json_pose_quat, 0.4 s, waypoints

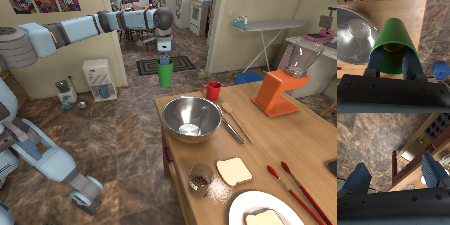R 510 32 358, 0 0 -100, 0 100 0, 94. L 455 639 288, 0 1 -100, -50 87 0, 37. Camera 804 63 592, -37 65 -66, 87 49 -1
{"right": {"position": [0.510, 0.032, 0.358], "rotation": [0.000, 0.000, 1.000, 0.000], "gripper": 0.094}, "left": {"position": [0.455, 0.639, 0.288], "rotation": [0.003, -0.258, 0.966, 0.003], "gripper": 0.037}}

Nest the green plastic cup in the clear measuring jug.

{"left": {"position": [0.518, 0.606, 0.297], "rotation": [0.009, -0.258, 0.966, 0.005], "gripper": 0.041}}
